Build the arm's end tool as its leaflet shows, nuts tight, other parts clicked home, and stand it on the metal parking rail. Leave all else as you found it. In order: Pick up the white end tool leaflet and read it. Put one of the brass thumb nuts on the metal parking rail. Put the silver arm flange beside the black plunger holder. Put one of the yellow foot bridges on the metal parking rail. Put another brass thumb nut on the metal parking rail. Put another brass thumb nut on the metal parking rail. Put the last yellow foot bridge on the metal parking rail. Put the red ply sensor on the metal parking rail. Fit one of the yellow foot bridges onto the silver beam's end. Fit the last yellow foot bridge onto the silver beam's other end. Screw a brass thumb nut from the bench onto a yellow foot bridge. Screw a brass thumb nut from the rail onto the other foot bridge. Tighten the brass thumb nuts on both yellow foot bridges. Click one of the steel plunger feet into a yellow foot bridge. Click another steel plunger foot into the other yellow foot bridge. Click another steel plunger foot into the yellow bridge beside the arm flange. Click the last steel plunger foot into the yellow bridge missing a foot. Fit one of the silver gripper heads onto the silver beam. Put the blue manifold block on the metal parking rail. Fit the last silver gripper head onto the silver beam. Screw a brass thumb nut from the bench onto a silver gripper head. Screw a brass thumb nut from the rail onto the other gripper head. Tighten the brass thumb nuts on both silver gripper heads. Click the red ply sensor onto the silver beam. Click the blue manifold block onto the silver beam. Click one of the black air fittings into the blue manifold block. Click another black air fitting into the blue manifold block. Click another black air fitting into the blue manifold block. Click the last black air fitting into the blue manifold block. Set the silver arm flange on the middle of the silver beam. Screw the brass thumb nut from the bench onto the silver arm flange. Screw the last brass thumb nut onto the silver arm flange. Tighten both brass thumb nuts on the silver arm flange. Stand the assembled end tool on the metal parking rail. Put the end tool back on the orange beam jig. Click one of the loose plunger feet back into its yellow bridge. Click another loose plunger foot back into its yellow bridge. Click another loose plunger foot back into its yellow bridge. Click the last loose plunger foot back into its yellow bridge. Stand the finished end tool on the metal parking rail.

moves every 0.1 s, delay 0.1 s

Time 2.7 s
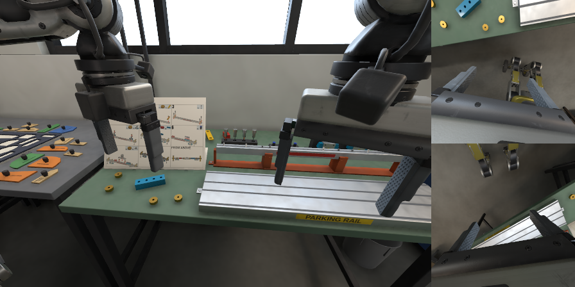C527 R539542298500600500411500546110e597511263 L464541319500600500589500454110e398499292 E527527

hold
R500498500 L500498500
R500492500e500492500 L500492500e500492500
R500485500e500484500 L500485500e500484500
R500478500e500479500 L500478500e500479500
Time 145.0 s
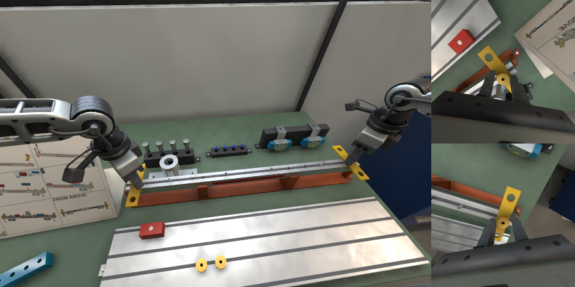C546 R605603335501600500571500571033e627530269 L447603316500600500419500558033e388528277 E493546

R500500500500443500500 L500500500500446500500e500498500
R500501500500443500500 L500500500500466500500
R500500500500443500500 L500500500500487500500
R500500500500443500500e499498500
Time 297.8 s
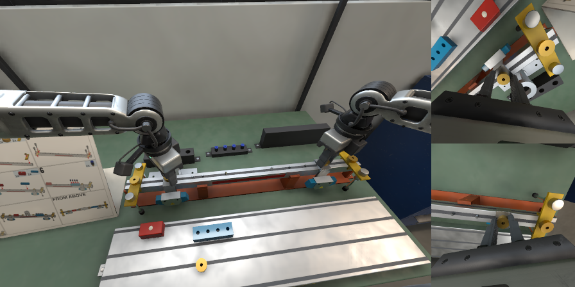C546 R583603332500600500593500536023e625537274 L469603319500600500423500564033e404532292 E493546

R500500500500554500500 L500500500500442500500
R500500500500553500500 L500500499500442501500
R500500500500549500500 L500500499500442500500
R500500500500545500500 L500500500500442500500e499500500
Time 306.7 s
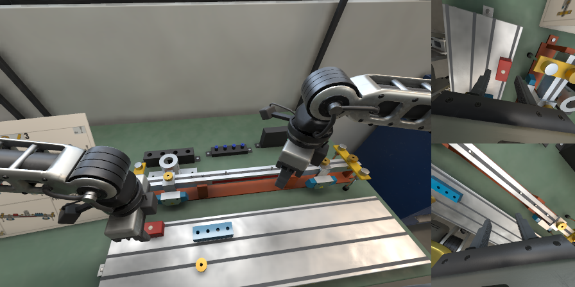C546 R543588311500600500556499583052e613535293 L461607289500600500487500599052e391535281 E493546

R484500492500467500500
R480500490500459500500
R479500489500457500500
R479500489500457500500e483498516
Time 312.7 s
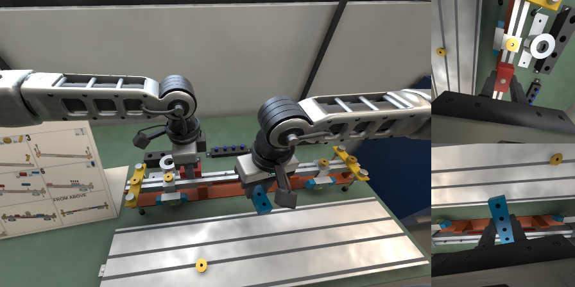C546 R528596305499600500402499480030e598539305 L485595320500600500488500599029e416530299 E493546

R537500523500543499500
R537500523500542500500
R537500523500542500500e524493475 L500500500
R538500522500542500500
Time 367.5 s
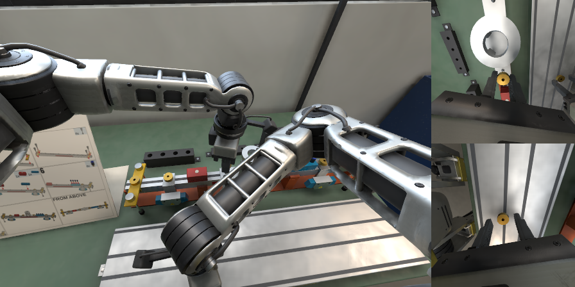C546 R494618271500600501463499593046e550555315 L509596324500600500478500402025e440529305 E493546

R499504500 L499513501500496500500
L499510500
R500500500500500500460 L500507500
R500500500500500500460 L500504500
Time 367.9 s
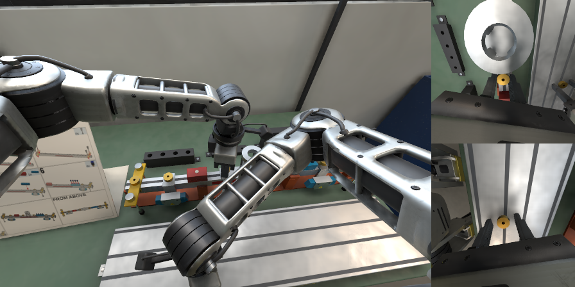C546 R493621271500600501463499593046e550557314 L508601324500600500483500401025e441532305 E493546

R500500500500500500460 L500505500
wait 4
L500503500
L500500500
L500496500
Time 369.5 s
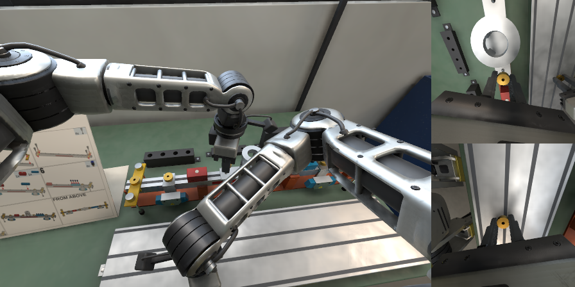C546 R493620271500600501463499593023e550557314 L509594324500600500476500403025e441528305 E493546

hold
hold
hold
L500504500500498500500
L500509500500496500500
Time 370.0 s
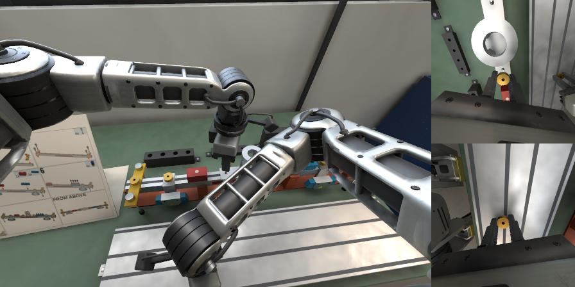C546 R493620271500600501463499593023e550557314 L509593324500600500474500403025e441528305 E493546

L499514500500494500500
L498516501500494501500
L499515501500496501500
L500512500500498500500
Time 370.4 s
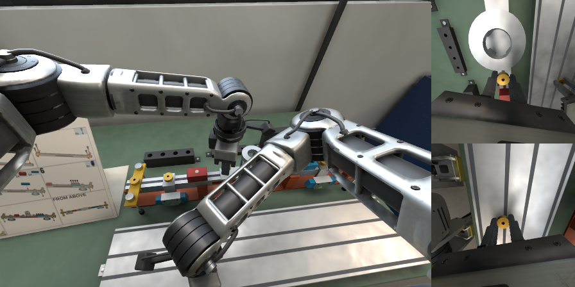C546 R493620271500600501463499593023e550557314 L509598324499600500482500402025e441530305 E493546

L500508499
L500504500
L500502501
hold
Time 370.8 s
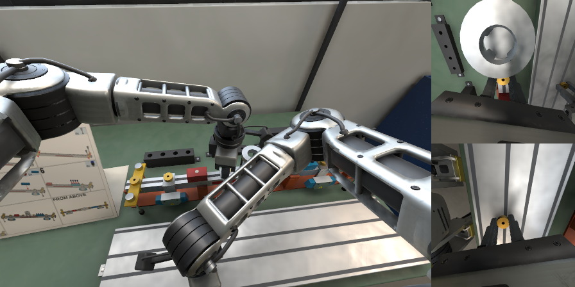C546 R493620271500600501463499593023e550557314 L509602324499600500484500401025e441532305 E493546

hold
R501496501 L500501501500523500500
R501491502 L500501501500547500500
R503481504 L500500501500557500500
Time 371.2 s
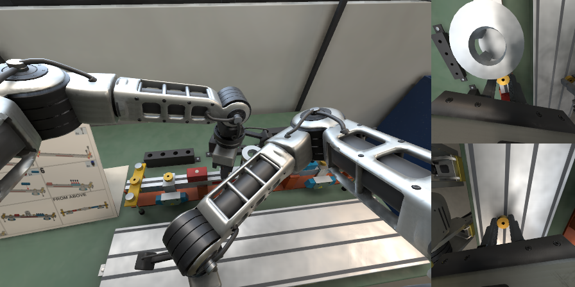C546 R494619271500600501463499593023e550556315 L509602324499600500462500407025e441533305 E493546

R506470507 L500500500500559499500
R511460512 L500500500500559499500
R514454515 L500500500500558500500
R515450516 L500500500500557500500
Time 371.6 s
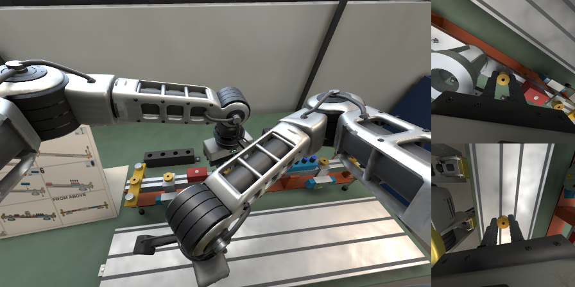C546 R496608274499600501463499593023e554549317 L509602324500600500409500458025e441533305 E493546

R515449517 L500500500500558500500
R516448517e526466501 L500500500500558500500
R516449517e525466498 L500500500500558500500e499498500
R515452516e522470496 L500500500500558500500
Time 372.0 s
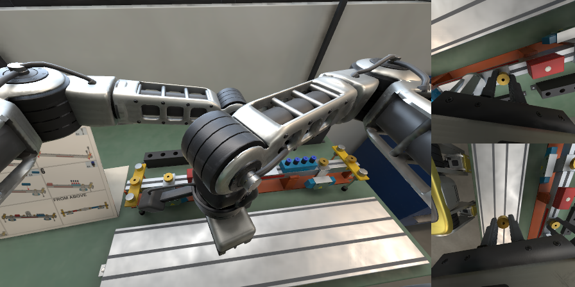C546 R504584282499600501463499593023e565536318 L509603324500600500414500550025e441534305 E493546

R513457515e519476495 L499500501500558500500
R510468512e515484496 L499500501500558500500
R506480507e508489497 L499500501500557500500
R502491504 L499500501500557500500
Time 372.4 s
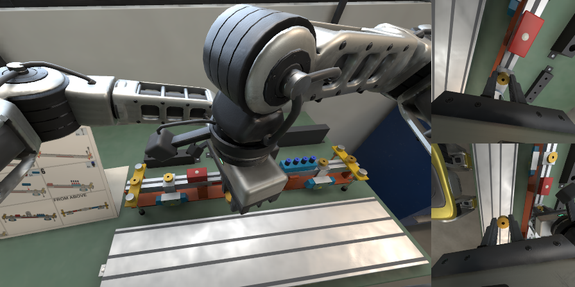C546 R509568288499600501463499593023e573525317 L509603324500600500482500598025e440534305 E493546

L499500501500558500500
R500500500 L499500501500558500500
L499500501500558500500
L500500501500558500500
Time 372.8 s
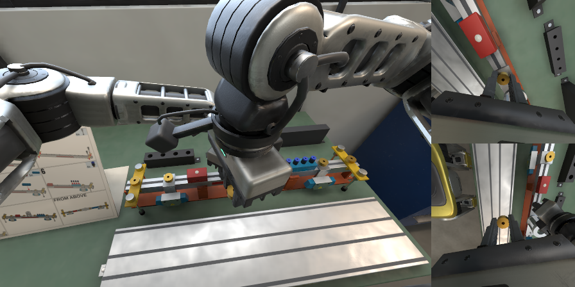C546 R509566288500600501463499593023e574524316 L509603324500600500562500579025e440534305 E493546

L500500501500558500500
L500500501500558500500
L500500501500558500500
L500500501501558500500
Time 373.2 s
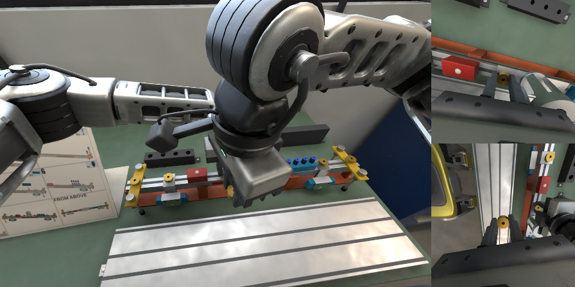C546 R509566288500600501463499593023e574524316 L509603324500600500600500505025e441534305 E493546

L500500501501558500500
L500500501500557500500
L500500501500553500500
L500500501500534500500
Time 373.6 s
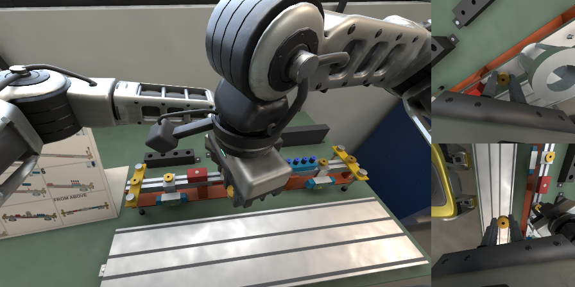C546 R509566288500600501463499593023e574524316 L509603324500600500570500429025e441534305 E493546

L500500501500513500500
hold
hold
L500500501500500500515
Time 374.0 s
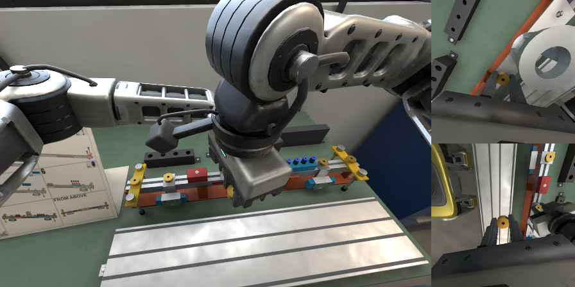C546 R509566288500600501463499593023e574524316 L509603324500600500554500416025e441535305 E493546

L500500501500500500508
hold
hold
L500500499500496500500
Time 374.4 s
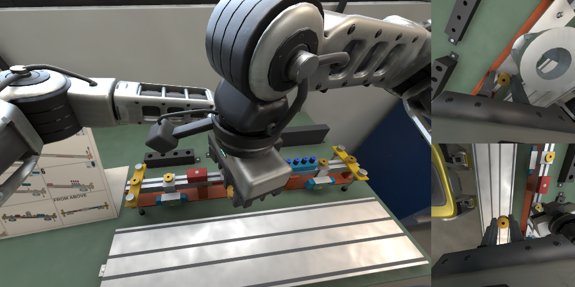C546 R509566288500600501463499593023e574524316 L509603324500600500553500415033e441535305 E493546

L500500499500476500500
L500500500500455500500
L500500500500445500500
L500500500500443500500
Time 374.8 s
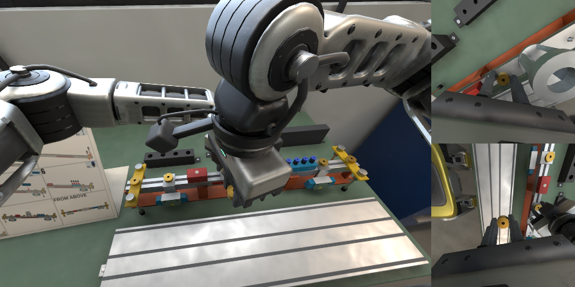C546 R509566288500600501463499593023e574524316 L509603324500600500584500446033e441535305 E493546

L499500500500443500500
L499500500500443500500e499497500
L500500500500443500500
L501500500500443500500
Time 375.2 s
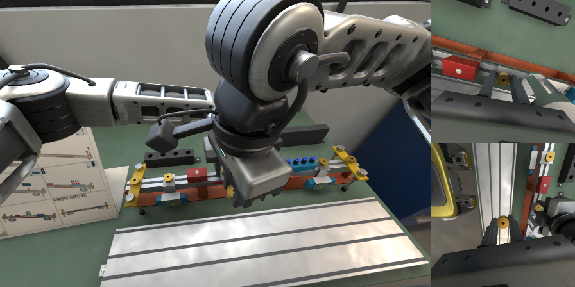C546 R509566288500600501463499593023e574524316 L509603324500600500596500528033e440534305 E493546

L500500500500443500500
L500500500500443500500
L500500500500443500500
L500500500500443500500
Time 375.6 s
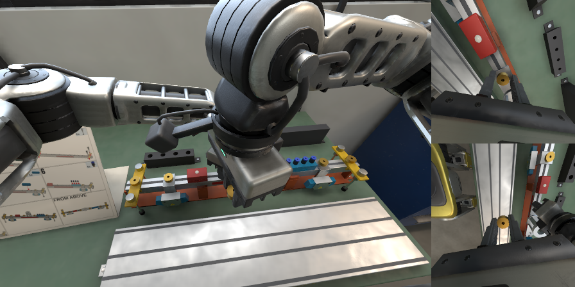C546 R509566288500600501463499593023e574524316 L509603324500600500543500590033e441534305 E493546

L500500500500443500500
L500500500500443500500
L500500500500443500500
L500500500500443500500
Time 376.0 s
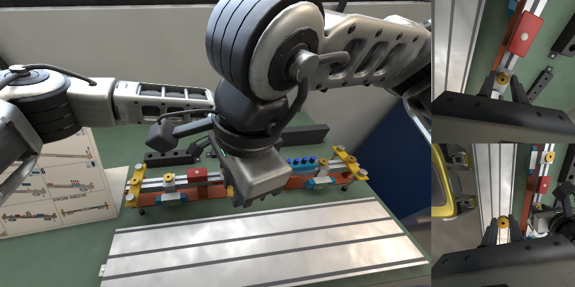C546 R509566288500600501463499593023e574524316 L509603324500600500462500592033e441534305 E493546

L500500500500443500500e500496500
L500500500500443500500
L500500500500443500500
L500500500500443500500
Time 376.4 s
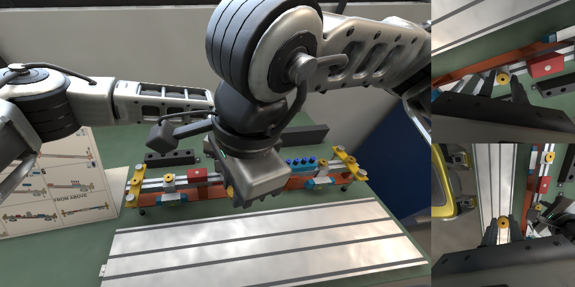C546 R509566288500600501463499593023e574524316 L509604324500600500410500543033e441534305 E493546

L500499500500443500500
L500499500500443500500
L500500500500443500500
L500500500500443500500
